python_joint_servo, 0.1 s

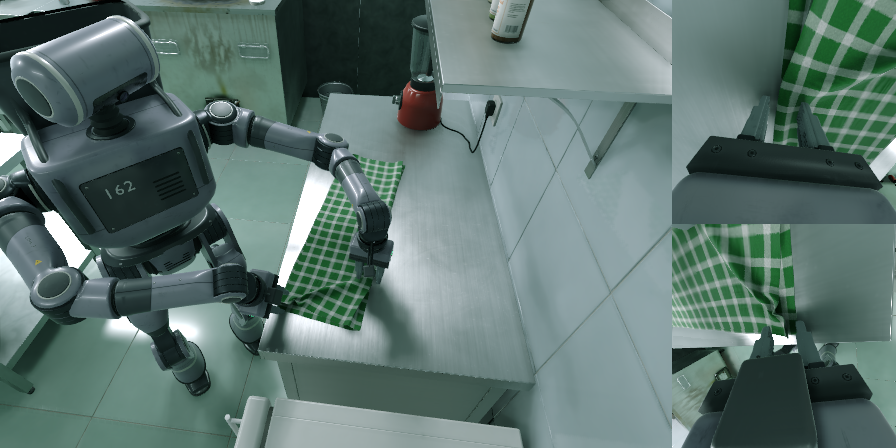R joints 82 -4 -88 59 -79 66 -157, 471 136 931, -10 46 -88, 56 -70 -43, 34. L joints 73 44 -66 70 -106 96 -34, 541 358 925, 1 1 -100, -83 -55 -1, 40. Torso joints 385. Camera 939 -52 1704, -55 42 -72, 61 79 -1
right.servo_j([1.438, -0.077, -1.541, 1.022, -1.374, 1.160, -2.745])
right.gripper.move(0.034)
left.servo_j([1.267, 0.776, -1.152, 1.225, -1.854, 1.681, -0.601])
left.gripper.move(0.040)
torso.move(0.385)

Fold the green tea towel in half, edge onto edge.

right.servo_j([1.443, -0.071, -1.537, 1.027, -1.371, 1.166, -2.744])
left.servo_j([1.273, 0.777, -1.151, 1.227, -1.853, 1.687, -0.600])
